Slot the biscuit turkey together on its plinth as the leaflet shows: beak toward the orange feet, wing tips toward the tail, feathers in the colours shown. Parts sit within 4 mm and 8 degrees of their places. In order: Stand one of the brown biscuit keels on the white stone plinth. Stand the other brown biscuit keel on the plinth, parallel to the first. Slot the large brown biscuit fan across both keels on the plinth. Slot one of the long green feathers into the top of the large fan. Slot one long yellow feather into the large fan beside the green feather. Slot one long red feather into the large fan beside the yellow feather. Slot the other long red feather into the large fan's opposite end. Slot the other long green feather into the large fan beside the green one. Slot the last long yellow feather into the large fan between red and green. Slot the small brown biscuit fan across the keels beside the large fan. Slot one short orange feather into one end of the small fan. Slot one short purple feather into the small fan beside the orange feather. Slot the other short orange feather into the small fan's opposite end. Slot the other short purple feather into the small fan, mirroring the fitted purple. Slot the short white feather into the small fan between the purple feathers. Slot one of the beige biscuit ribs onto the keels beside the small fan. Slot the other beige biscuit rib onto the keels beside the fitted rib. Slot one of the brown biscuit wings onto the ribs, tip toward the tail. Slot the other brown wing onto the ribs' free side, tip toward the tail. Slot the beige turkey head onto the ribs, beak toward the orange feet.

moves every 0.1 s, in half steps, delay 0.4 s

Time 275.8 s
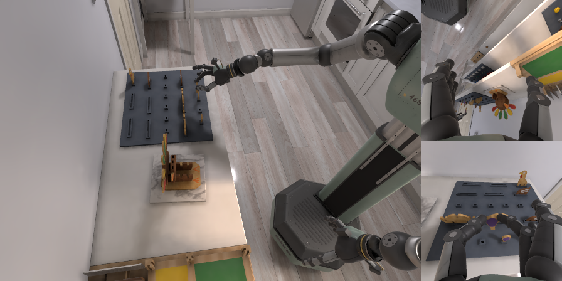C554 R499694463412547498490485598017t500482645i523578645m500516646r477578645e639664482 L595692296469591529431500428126t500576645i523426647m500426647r477426647e677600239

R501488415506500501500e463514474
R499488414506502501500
R497490416506502501500
R495494416506500499500e446508466
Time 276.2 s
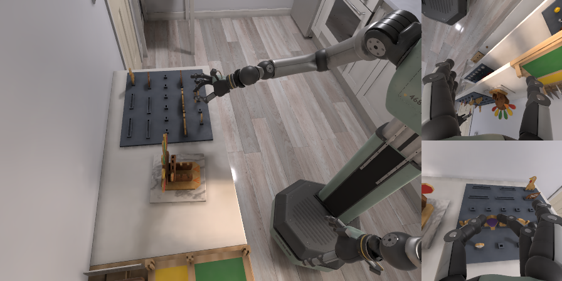C554 R498691444411546500491481598017t500482645i523578645m500516646r477578645e633667477 L595692296469591529431500428126t500576645i523426647m500426647r477426647e677600239

R495496416506500501500
R495496414504502502500
R496494412504502502500e434504449
R498494412504500502500
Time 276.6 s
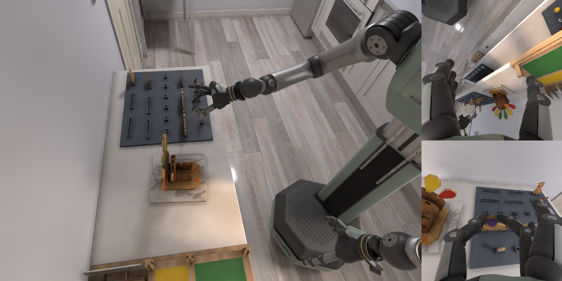C554 R496689426411545503492477597017t500482645i523578645m500516646r477578645e625671471 L595692296469591529431500428126t500576645i523426647m500426647r477426647e677600239

R501494413506500501500
R499496414506502499500e438500428
R496494412504502500500
R496496412504502502500
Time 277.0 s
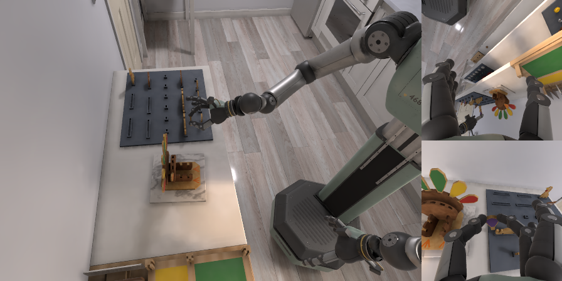C554 R495689407411545506493473596017t500482645i523578645m500516646r477578645e612672462 L595692296469591529431500428126t500576645i523426647m500426647r477426647e677600239

R496496412506502501500
R499494416
R499494418504500500500e470492413
R495496422506500499500
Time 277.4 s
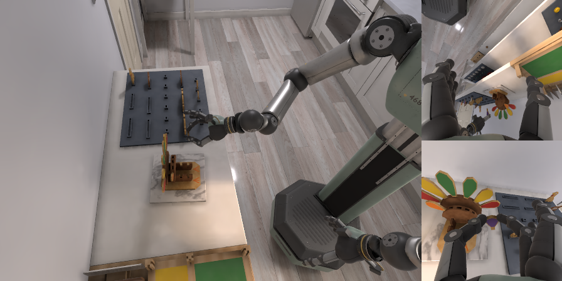C554 R493688388411545508493470595016t500482645i523578645m500516646r477578645e599672448 L595692296469591529431500428126t500576645i523426647m500426647r477426647e678600239

R488496429504502502500
R478502450
R467508473502500500500
R465510494
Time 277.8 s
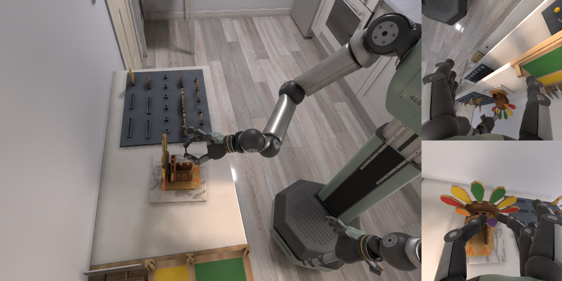C554 R492688369411544510494466594016t500482645i523578645m500516646r477578645e591671429 L595692295469591529431500428126t500576645i523426647m500426647r477426647e678600239

R472508501
R484504504
hold
hold
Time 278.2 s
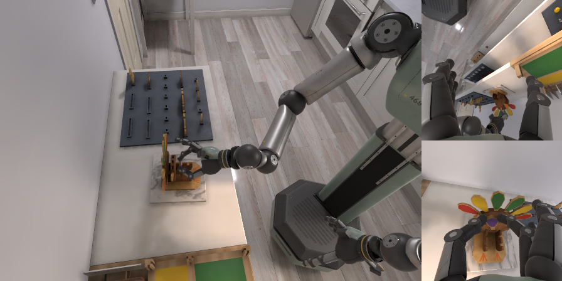C554 R487689357411543513495463593016t500482645i523578645m500516646r477578645e589669415 L595692295469590529431500428126t500576645i523426647m500426647r477426647e678600239

hold
hold
hold
R501498506
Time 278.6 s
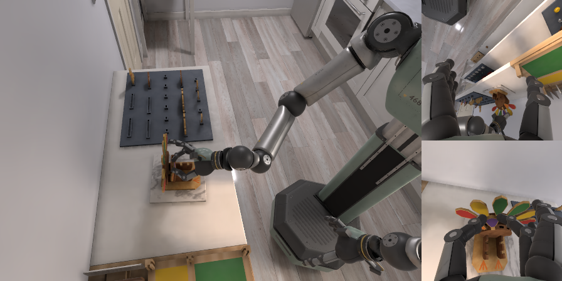C554 R483690357411543512495463593016t500482645i523578645m500516646r477578645e588669414 L595692295469591529431500428126t500576645i523426647m500426647r477426647e678600239

hold
hold
hold
hold
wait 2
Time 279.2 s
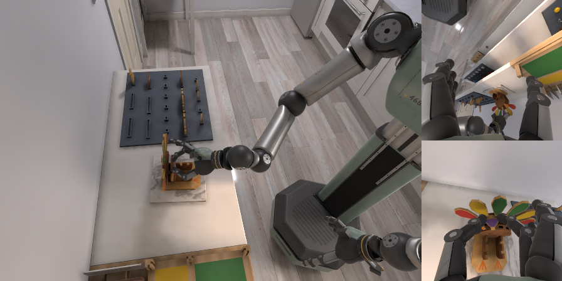C554 R482690358411543512495463593016t500482645i523578645m500516646r477578645e589669414 L595692295469591529431500428126t500576645i523426647m500426647r477426647e678600239

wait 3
R496498500
R492500499498502502500e493492491
R490500499
R492498501
R496500502500502500500
R498502504
R500502504
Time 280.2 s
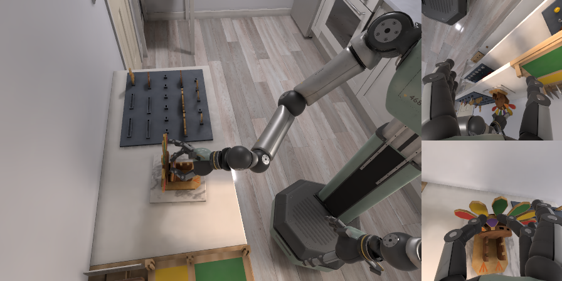C554 R481690358410543513496464593016t500482645i523578645m500516646r477578645e588668414 L595692295469590529431500428126t500576645i523426647m500426647r477426647e678600239

R503504506
R502504504
R502502504
R502502504
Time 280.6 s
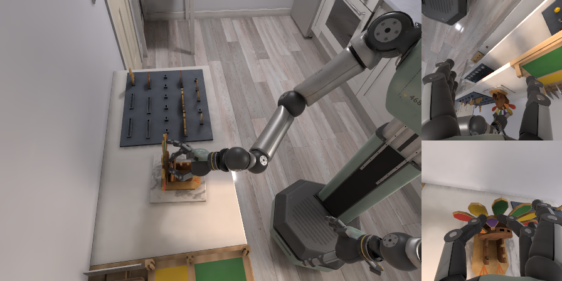C554 R480691358411543514497464593016t500482645i523578645m500516646r477578645e588668413 L595692295469591529431500428126t500576645i523426647m500426647r477426647e678600239

R502504504
R502504504
R502504504
R500504504
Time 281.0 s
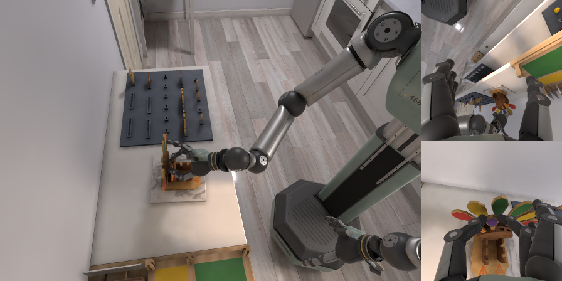C554 R480692358411543514497464593016t500482645i523578645m500516646r477578645e588668413 L595692295469591529431500428126t500576645i523426647m500426647r477426647e678600239

R500506504
R500506504
R503506506
R503504506
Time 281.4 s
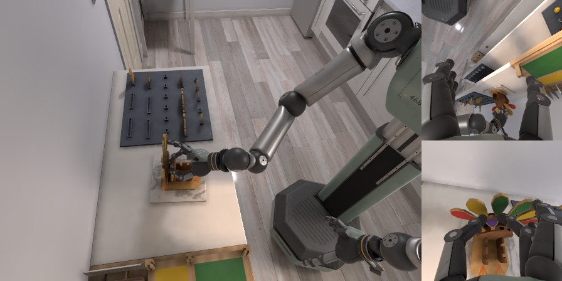C554 R480693359411543514497464593016t500482645i523578645m500516646r477578645e588669413 L595692295469591529431500428126t500576645i523426647m500426647r477426647e678600239

R502504504
R500504504
R502504504
R502502504
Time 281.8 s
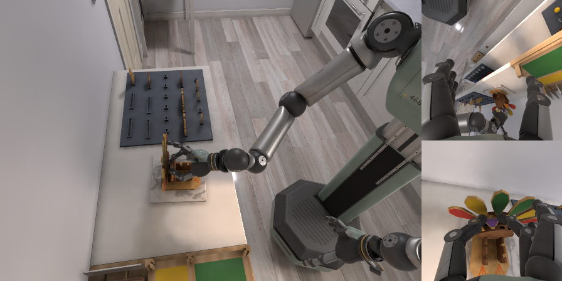C554 R480695360411543514497463593016t500482645i523578645m500516646r477578645e589669413 L595692295469591529431500428126t500576645i523426647m500426647r477426647e678600239

R502502504
hold
hold
R502498502
